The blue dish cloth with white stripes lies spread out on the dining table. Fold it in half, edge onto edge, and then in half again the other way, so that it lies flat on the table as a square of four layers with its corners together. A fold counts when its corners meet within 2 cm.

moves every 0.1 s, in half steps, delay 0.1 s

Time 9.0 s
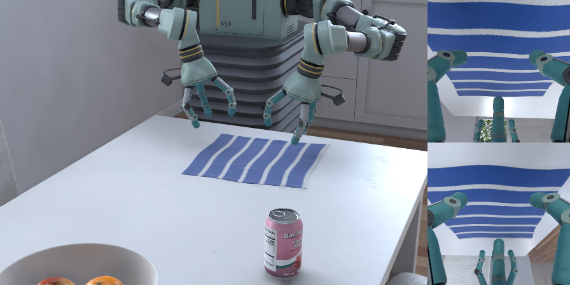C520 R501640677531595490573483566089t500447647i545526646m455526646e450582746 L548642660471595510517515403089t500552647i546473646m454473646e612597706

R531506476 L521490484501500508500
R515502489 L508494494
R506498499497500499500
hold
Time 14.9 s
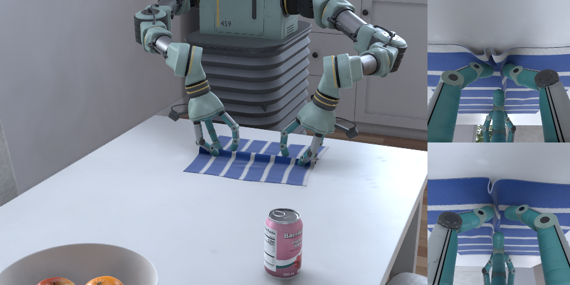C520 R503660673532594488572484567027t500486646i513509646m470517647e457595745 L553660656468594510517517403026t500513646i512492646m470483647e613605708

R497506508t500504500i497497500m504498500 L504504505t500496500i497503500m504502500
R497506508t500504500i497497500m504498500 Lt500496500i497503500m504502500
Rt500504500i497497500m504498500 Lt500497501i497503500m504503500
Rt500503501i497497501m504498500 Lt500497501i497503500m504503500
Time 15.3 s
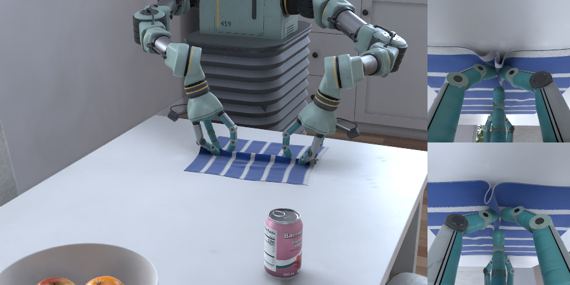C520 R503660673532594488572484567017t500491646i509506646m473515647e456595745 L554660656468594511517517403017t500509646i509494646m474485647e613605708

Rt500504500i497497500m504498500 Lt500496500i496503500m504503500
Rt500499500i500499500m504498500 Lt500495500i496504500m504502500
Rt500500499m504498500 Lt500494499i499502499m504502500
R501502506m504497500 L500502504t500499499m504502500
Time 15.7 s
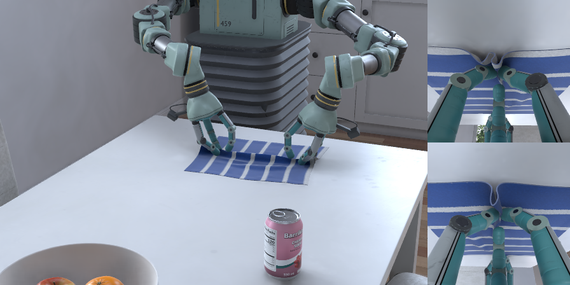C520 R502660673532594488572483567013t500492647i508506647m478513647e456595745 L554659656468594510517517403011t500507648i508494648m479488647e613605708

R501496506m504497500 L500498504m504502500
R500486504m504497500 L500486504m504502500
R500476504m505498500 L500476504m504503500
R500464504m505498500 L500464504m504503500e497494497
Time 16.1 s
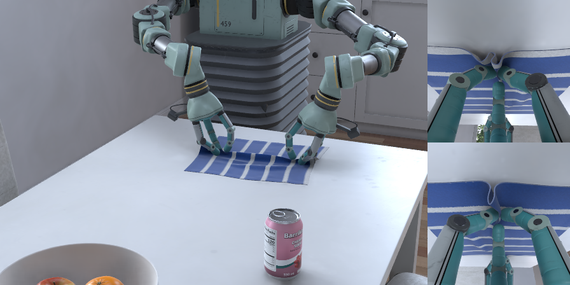C520 R503659674532594489572483567010t500492647i509506647m483510647e456594745 L554659656468594511517517403009t500507647i508493647m483490647e613604708

R498464505m505498500 L500462504m505503500
R498474505m505497500 L499472503m505503500
Rm505497500 Lm505503499
R500494504m505497499 Lm505503499
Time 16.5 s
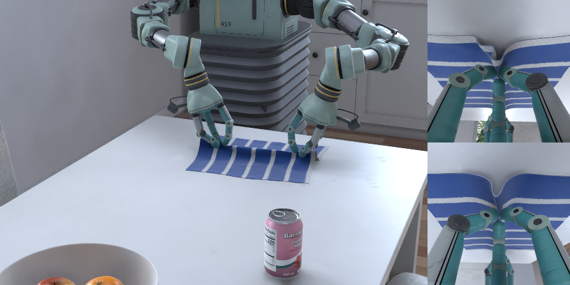C520 R503654674532594489573483567006t500491647i509506647m488507647e455591745 L554654657468594511517517403005t500507647i508494647m488493647e614603708

Rm505496499 Lm505503499
Rm505496499 Lm504502500
Rm505497500 Lm504502500
Rm505497499 Lm505503499
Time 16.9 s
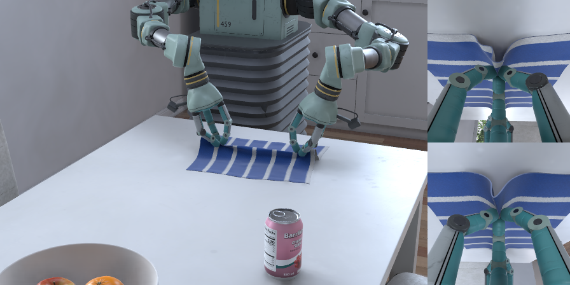C520 R503654674532594489572483567003t500491647i509506647m492505647e455591745 L554654656468594511517517403002t500508647i508494647m491495647e614603708

Rm506496499 Lm506503499
R498498505m507496499 Lm506503499
Rt500504498i494496497m507496496 Lm507504499
Rt500513493i483490489m517490487 Lt500494498i494505497m507504496
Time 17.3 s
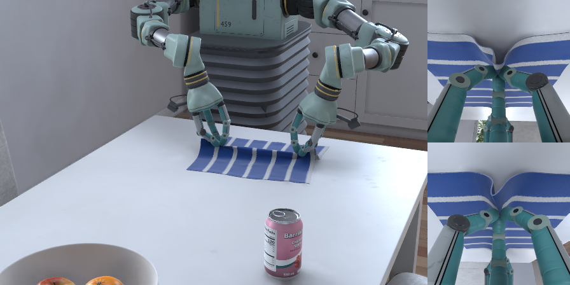C520 R503654674532594489572483567001t500491647i509506647m495503649e455591745 L554654656468594511517517403001t500508647i508494647m494496648e614603708

Rt500521488i474485481m525485478 Lt500486492i483511489m517510487
Rt500522486i473485478m528483475 Lt500478486i473516479m526515477
Lt500476484i471518476m528517474
Lm528517475
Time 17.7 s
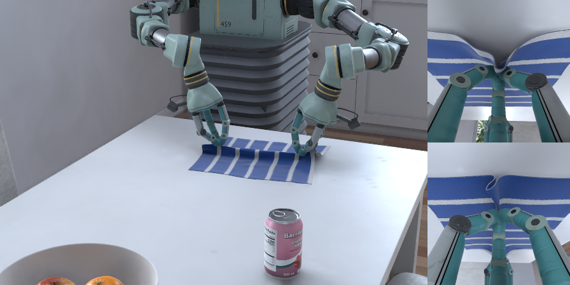C520 R503654674532594489572483567000t500494646i506503646m496503647e454591745 L554654656468594511517517403000t500506647i508494647m496497647e614603708

hold
Li471517477
hold
hold
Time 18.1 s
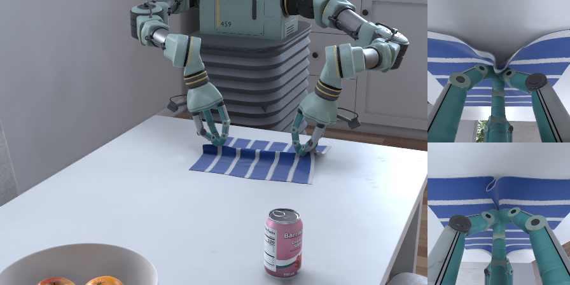C520 R503654674532594489572483567000t500494646i506503646m496503647e455591745 L554654656468594511517517403000t500506647i508495647m496497647e613603708

hold
hold
hold
hold
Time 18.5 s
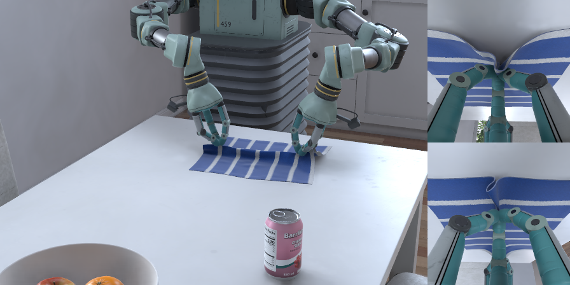C520 R503654674532594489572483567000t500494646i506503646m496503647e455591745 L554654656468594511517517403000t500506647i508495647m496497647e613603708

hold
hold
hold
hold
hold
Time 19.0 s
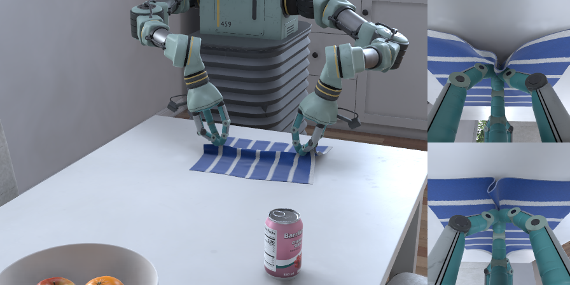C520 R503654674532594489572483567000t500494646i506503646m496503647e455591745 L554654656468594511517517403000t500506647i510495647m497496647e613603708

hold
hold
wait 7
Lm526518476
hold
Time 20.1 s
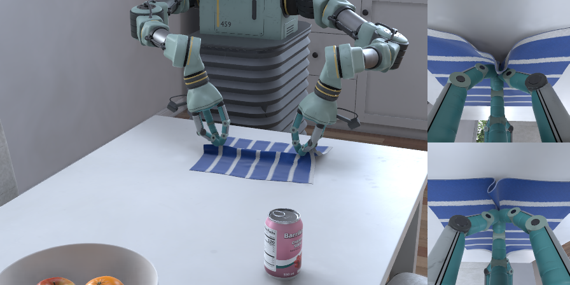C520 R502654674532594489572483567000t500494646i506503646m496503647e454591745 L554654656468594511517517403000t500506646i509495647m498496647e613603708

hold
hold
hold
hold
hold
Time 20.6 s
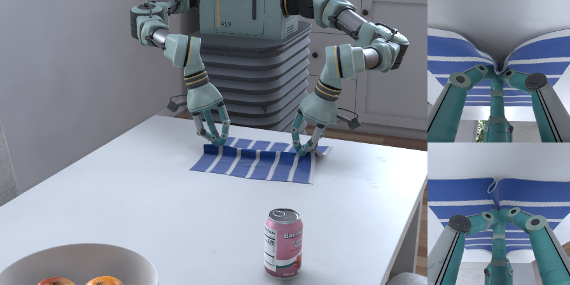C520 R503654674532594489572483567000t500494646i506503646m496503647e455591745 L554654656468594511517517403000t500506647i508495647m498496647e614603708

hold
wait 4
R500494504
R502492504t500514490i480489484m521487481
R505486502t500496497i499499495m501499494
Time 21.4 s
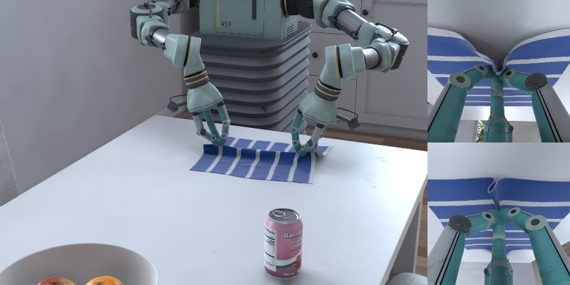C520 R503653674532594489573483567000t500494645i506503646m496503647e454591745 L554654656468594511517517403000t500506647i508495647m498496647e614603708

R511484500t500479501i517510501m483509499
R511482500i521513502m482511500
R511484500t500481502m480512502
R507486501
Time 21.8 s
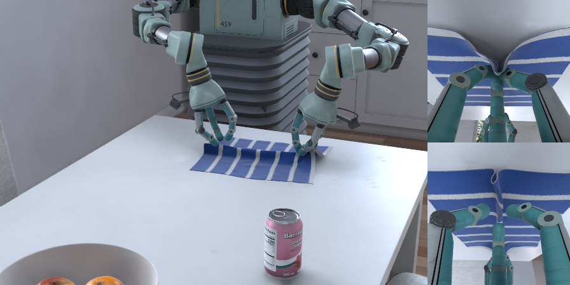C520 R505651673532594489573483567036t500473646i523514646m479512646e457589744 L554654656468594511517517403000t500506647i508495647m498496646e614603708

R505490502t500495500
hold
hold
hold
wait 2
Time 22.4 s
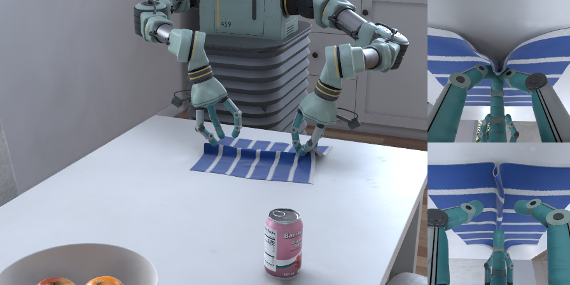C520 R505650673532594489572483567047t500468646i527516647m473516646e457589744 L554654656468594511517517403000t500506647i508494647m498496646e614603708

Rt500505500i496497500m489506501
Rm486508502
Rm486508502
Rm486508501
Rm486508500
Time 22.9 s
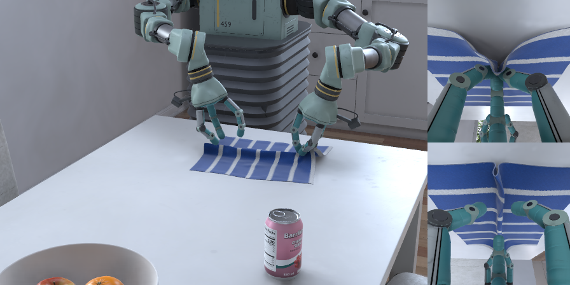C520 R505650673532594489572483567051t500473646i524513647m459523648e457589744 L554654656468594511517517403000t500506647i508494647m498496646e614603708

Rm486508499
Rm486508498
Rm489507498
Rm492505499
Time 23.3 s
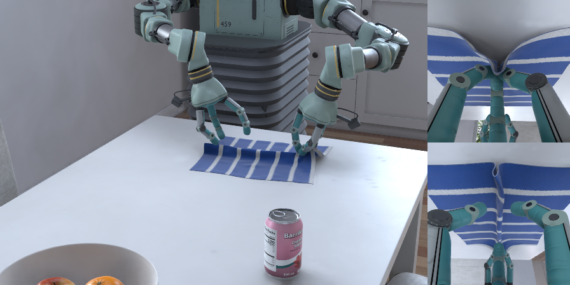C520 R505650673532594489572483567065t500473646i523513647m441534647e457589744 L554654656468594511517517403000t500506647i508494647m498496646e614603708

hold
Rm498501500
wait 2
R496504506
R492512508
R486526508
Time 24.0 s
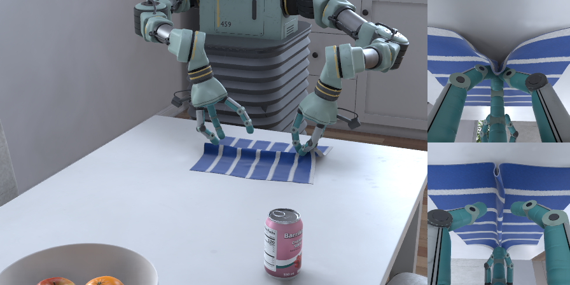C520 R505651673532594489572483567068t500473646i523513647m437537647e457590744 L554654656468594511517517403000t500506647i508494647m498496646e614603708

R483532510
R483532510
R484526509
R490518507
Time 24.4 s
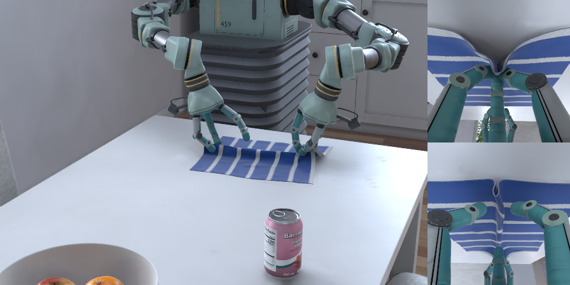C520 R502657674532594489573483567068t500473646i523513647m437537647e455593745 L554654656468594511517517403000t500506647i508494647m498496646e614603708

R493512505
hold
hold
R498498505t500500501
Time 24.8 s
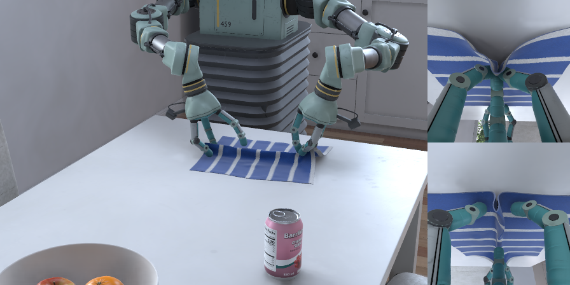C520 R501659674532594489572483567068t500474646i523513647m437537647e454594745 L554654657468594511517517403000t500506647i508494647m498496646e614603708

hold
Rt500499501
hold
Rt500500501i498499500
Rt500501500i494497501
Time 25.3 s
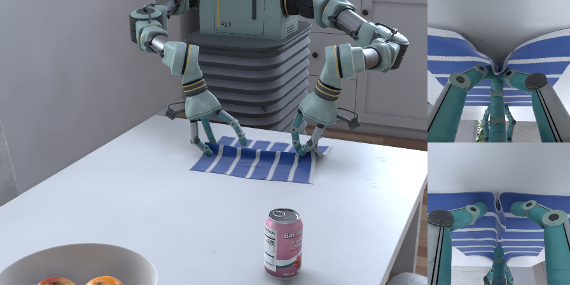C520 R501659674532594489572483567068t500474647i523513647m437537647e454594746 L554654656468594511517517403000t500506647i508494647m498496646e614603708

Rt500508502i492496500
Rt500510501i492495499
Rt500510500i490494497
Rt500510500i490494497
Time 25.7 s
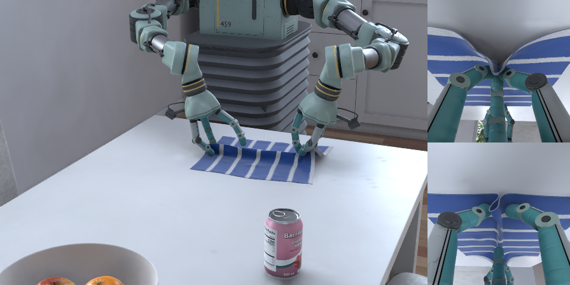C520 R501659674532594489573483567056t500482648i515509647m437537647e454594746 L554654656468594511517517403000t500506647i508494647m498496646e613603708

Rt500512499i490495497
Rt500513497i491495497
Rt500516492i493496497
Rt500510494
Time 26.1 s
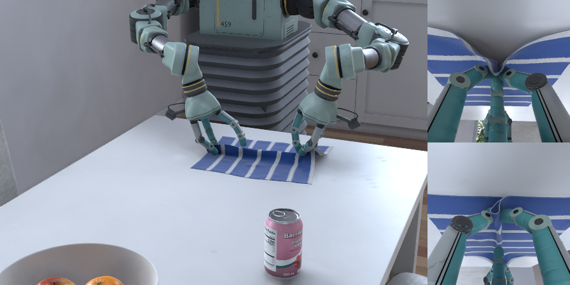C520 R501659674532594489572483567044t500492648i507506645m437537647e454594746 L554654656468594511517517403000t500506647i508494647m498496646e614603708

Rt500507494
hold
Rt500506496
hold
Rt500506497
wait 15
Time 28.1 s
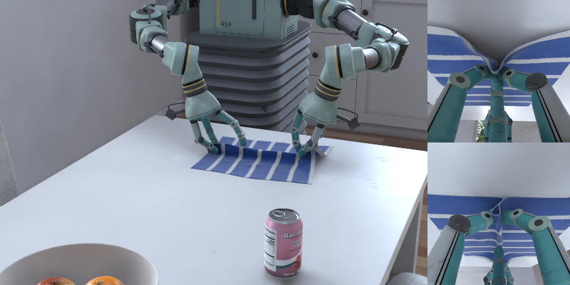C520 R501659674532594489572483567043t500493646i505507645m437537647e454594746 L554654656468594511517517403000t500506647i508494647m498496646e614603708

hold
hold
hold
hold
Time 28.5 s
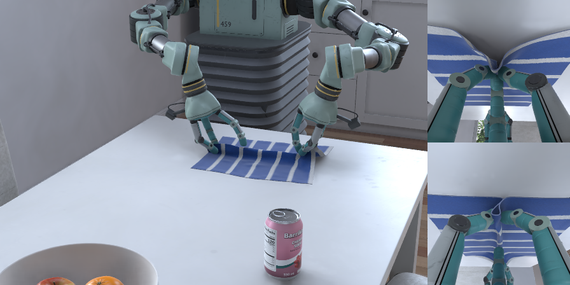C520 R501659674532594489572483567043t500493646i505507645m437537647e454594746 L554654656468594511517517403000t500506647i508494647m498496646e614603708

hold
hold
hold
hold
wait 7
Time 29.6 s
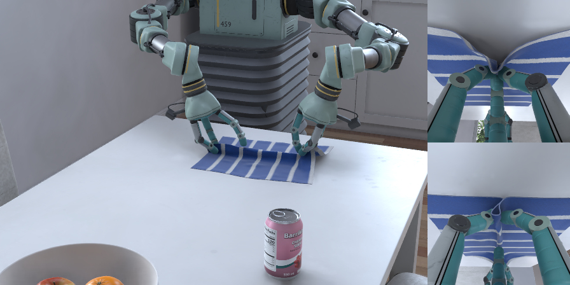C520 R501659674532594489572483567043t500493646i505507645m437537647e454594746 L554654656468594511517517403000t500506647i508494647m498496646e614603708

hold
hold
hold
L499504503
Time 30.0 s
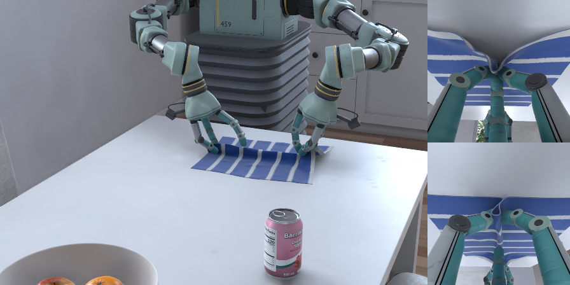C520 R501659674532594489572483567043t500493646i505507645m437537647e454594746 L554654656468594511517517403000t500506647i508494647m498496646e614603708

R499500503 L499514503
L499522503
R500502504 L499524503
R500502504 L500520504
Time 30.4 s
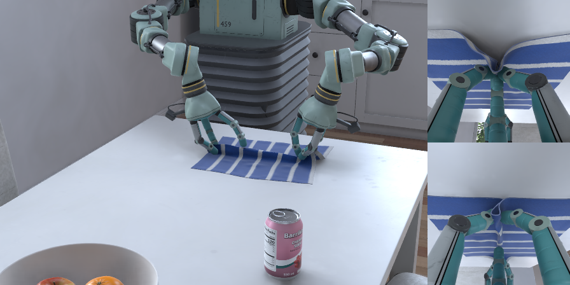C520 R501660674532594489573483567043t500493646i505507645m437537647e454595745 L554657656468594511517517403000t500506647i508494647m498496646e613605708

R500502504 L500516504
R500502504t500508496 L499510503
Rt500512493 L499506503
Rt500515490
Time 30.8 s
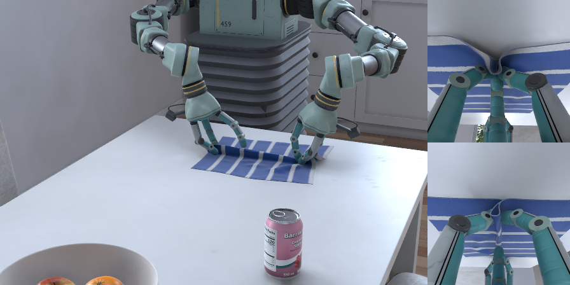C520 R501660674532594489573483567043t500494646i505507645m437537647e454595746 L554660657468594511517517403000t500506646i508494647m498496646e613606708

R500502504t500518488 L499504503
Rt500519487
Rt500519487
Rt500509495
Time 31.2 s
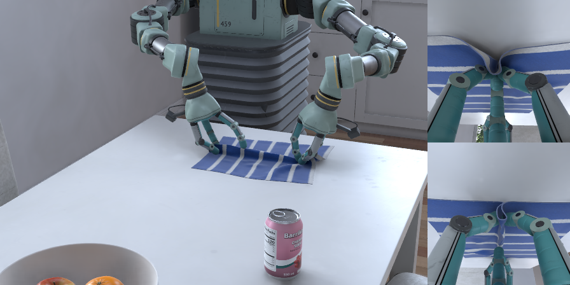C520 R501661674532594489573483567042t500499643i504512645m437537647e454595746 L554660657468594511517517403000t500506646i508493647m498496646e613606708

Rt500502499
Rt500480505i517498501m532481501 Lt500478486i472518478m524517478
Rt500450503i531510500m529483500 L497504503t500491492i484511487m512510488
R501498502t500448500i536513499m520488498 L495502504t500513499i507498497m488496499
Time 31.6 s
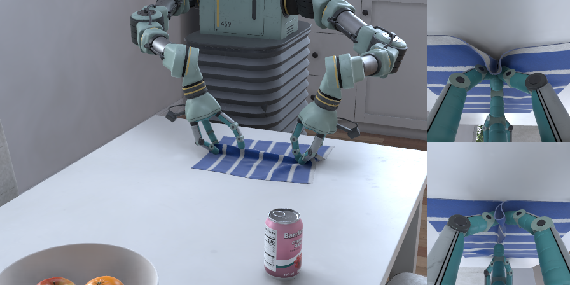C520 R502660674533594489572483567039t500484644i515512645m458524649e454595745 L554660657468594511517517403000t500506646i508494647m498496646e613606708

R501500502i539515497 Lt500526501i520490500m475488501
Rt500473499i531510496m500500499 L495500502t500524501i524487501m475488502
R499508503t500484500i524507497 Lt500523502i519490502m479489502
R501508502t500503502i496496502m507496499 L496502502t500521501i514493501
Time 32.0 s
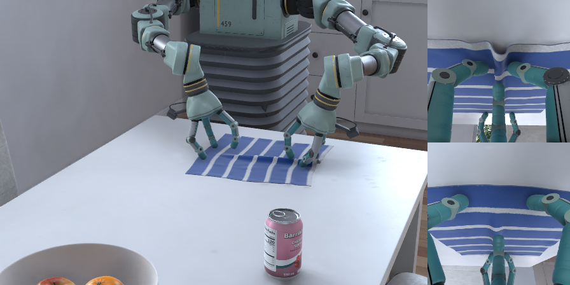C520 R502659674532594488573483567083t500446643i546525642m463521646e455594745 L553659657468594511517517403041t500527645i524485645m474486646e613606708

R501508502t500518502i477488501m517490496 L497502503t500518501i512495501m495497500
R503508501t500528499i465482496m526485491 L497504503t500515501i511496501
R506508504501500497500t500527496i468483492m524487490 L497504503t500511502
Rt500496503i509506504m485509504 L497504503t500501501i497502500m506503498
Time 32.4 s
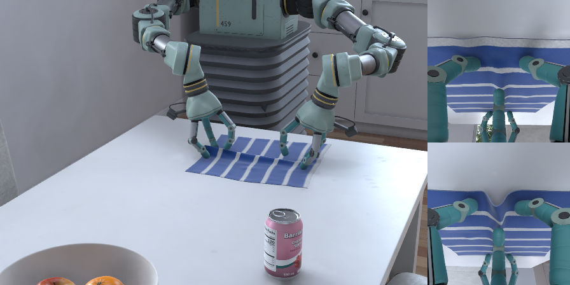C520 R502660674532594488573484567027t500471643i517510640m486508639e456595745 L552659657468594511517517403058t500539645i531482645m470483647e612606708

R503498503t500484505 Lt500491500i487508498m514508496
R503496503t500479505 L496504506t500483497i478513493m522512492
R501502502t500482503i511506502 L494504507t500481495i479512491m520511491
R501506502t500485502i509504501 L493500505t500504502i510494503m488493503
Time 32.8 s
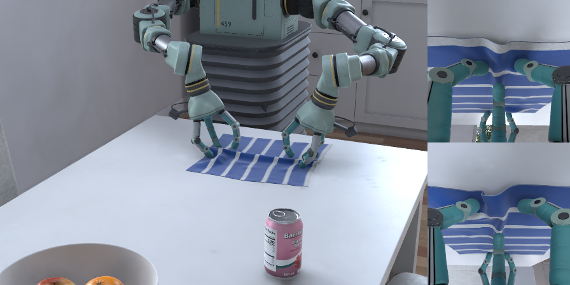C520 R504659674532594488573483567061t500462646i532519646m465520647e456594745 L552660657468594511517517403026t500528643i516491642m486492641e612606708

R499506503t500487502i508504501 L495496502m481489507
R499506503t500487502i507504501 L495494502m481489507
R501506502t500489501i506503501 Lt500508503
L496500502t500507502i505498501
